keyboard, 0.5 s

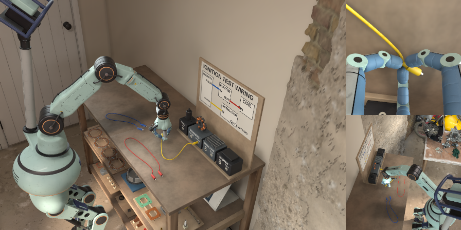R -41 1246 1496, 0 100 0, -27 0 96, 8, tips 0 -10 132, 11 6 132, -11 6 132. Base. Camera 1258, 1 59 81, 100 -1 0

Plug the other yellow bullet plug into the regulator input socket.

> r14 x7 thumb 0 0 1 index 0 1 0 middle -1 1 1
